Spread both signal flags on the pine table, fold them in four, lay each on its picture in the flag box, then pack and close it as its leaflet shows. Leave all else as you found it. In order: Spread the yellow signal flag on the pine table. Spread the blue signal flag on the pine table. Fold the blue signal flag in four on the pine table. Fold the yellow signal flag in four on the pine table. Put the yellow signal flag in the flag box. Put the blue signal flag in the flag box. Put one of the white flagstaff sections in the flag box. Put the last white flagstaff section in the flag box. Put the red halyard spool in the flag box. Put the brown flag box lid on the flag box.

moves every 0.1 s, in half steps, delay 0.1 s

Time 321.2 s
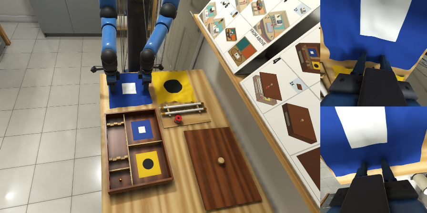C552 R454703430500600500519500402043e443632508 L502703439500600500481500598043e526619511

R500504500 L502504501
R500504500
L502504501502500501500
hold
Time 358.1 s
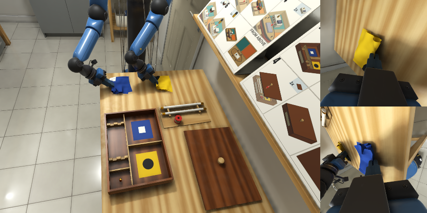C552 R454701435571570514432572487002e430628499 L520701449568574497428565475002e513612507

hold
hold
hold
hold
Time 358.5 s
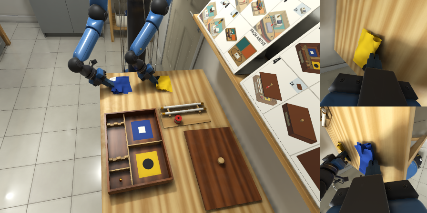C552 R454701435571570514432572487002e430628499 L520701449568574497428565475002e513612507

hold
hold
hold
hold
hold
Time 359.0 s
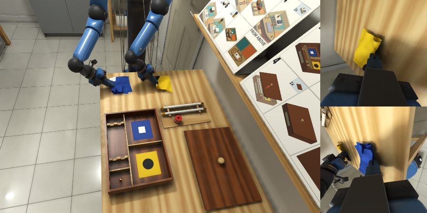C552 R454701435571570514432572487002e430628499 L520701449568574497428565475002e513612507

hold
hold
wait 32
L502498501
R504492501499500504500 L504492501503500502500
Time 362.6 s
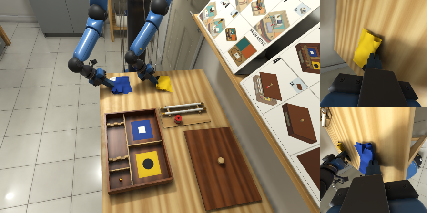C552 R454701435571570514432572487002e430628499 L520701449568574497428565475002e513612507

R509480502498500509500 L510482500510500507500
R516466505497500518500 L518466503515500514500
R524454505496500522500 L524454505518502519500
R528446506495500526500 L528446506516502522500
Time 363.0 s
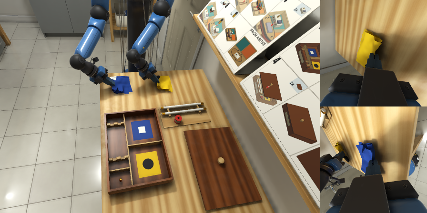C552 R456697436565575512426566486002e433630504 L522697449563577502425562479002e518618512

R530442507494500528500 L530444507509502524500
R530442507494500528500 L530444507502502527500
R528444506495498529500 L529442505495500529500
R528446509493498530500 L524444498491500531500
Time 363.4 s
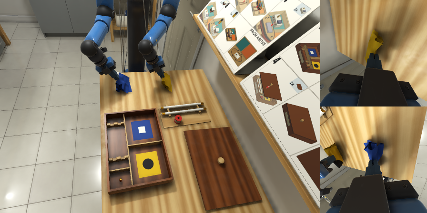C552 R462685437548588508414548484002e438633512 L528685450547588506413548485002e528625521

R529448515489500527500 L517448491490500530500
R528452526486500525500 L508452483485498529500
R526456532485498524500 L501456483484496528500
R525462534484498521500 L499462502484496528500
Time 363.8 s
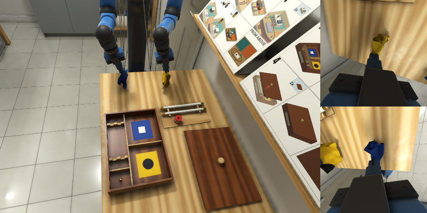C552 R468674440530595503407530481002e441634517 L531674449528596500406528482002e535628526

R523466533484500518500 L499466527485498526500
R521468529485500516500 L503468552485498524500
R519472527486498515500 L506472565487498520500
R514478521490498510500 L503480555491498516500
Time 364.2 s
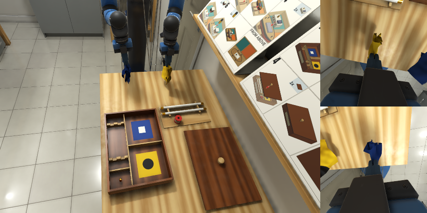C552 R474665447513599489403510477002e442635525 L532665453506599487403503478002e540632536

R509486512494500505500 L501488536496498509500
R505494504498500503500 L501494516499500504500
L500500503
hold
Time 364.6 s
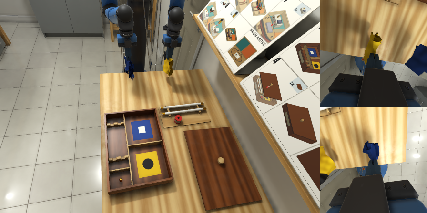C552 R476662451508598484403504476002e442635528 L532662462498598482403494477002e542634546

hold
hold
hold
hold
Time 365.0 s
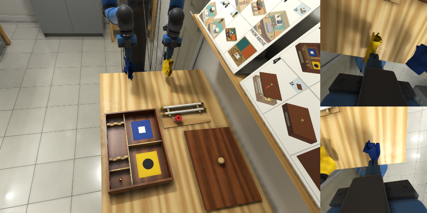C552 R476662450508598484403504476002e442635527 L532662462498598482403494477002e542634546

hold
hold
hold
hold
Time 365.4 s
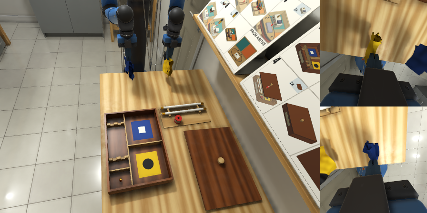C552 R476662450508598484403504476002e442635527 L532662462498598482403494477002e542634546

hold
hold
hold
hold
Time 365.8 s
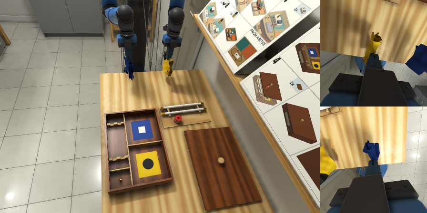C552 R476662451508598484403504476002e442635527 L532662462498598482403494477002e542634546

hold
hold
hold
hold
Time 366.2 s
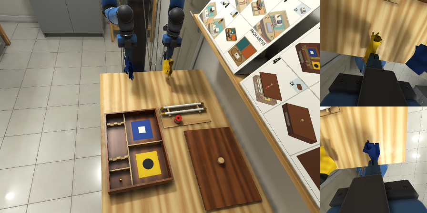C552 R476662450508598484403504476002e442635527 L532662462498598482403494477002e542634546

hold
B500498500
B500494500
B501488500
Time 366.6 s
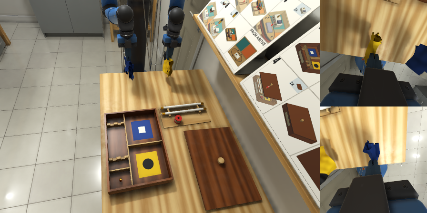C552 R476662450508598484403504476002e441635527 L532662462498598482403494477002e541634546

R496500499 B501481500
B502474499
B502469499
B502463500
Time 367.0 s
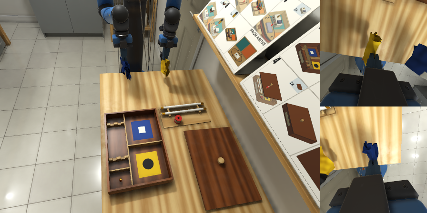C552 R468662448507598484403503476002e434635525 L525662459498598482403494477002e534634543

B502458500
B503453499
B504450499
B504446500
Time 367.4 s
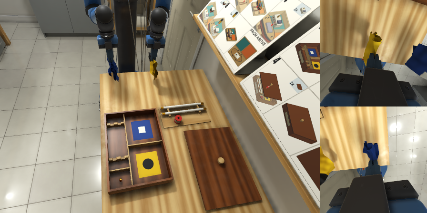C552 R451662443507598484403503477002e416635520 L507662454498598482403494477002e516634538

B504442500
B503440499
B504439499
L499498502 B504438499
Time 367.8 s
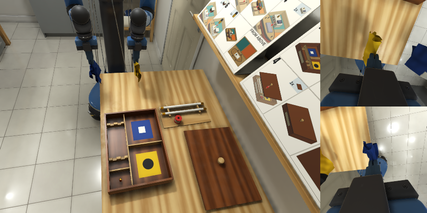C552 R426662435507598484403504477002e392635512 L483662446498598482403494478002e492634530

B504437499
B504437499
B504438500
B504440500
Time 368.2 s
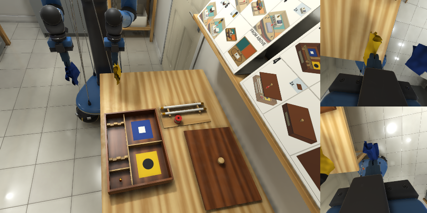C552 R399662427508598484403504477002e365635504 L456662438498598482403494478002e466634522

B503441498
B503444498
B503447498
B503451499
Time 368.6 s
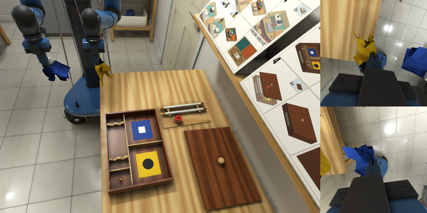C552 R380662421508598484403504477002e341635497 L436662432498598483403494477002e442634515

B503457500
B503464500
B502470500
B501477500
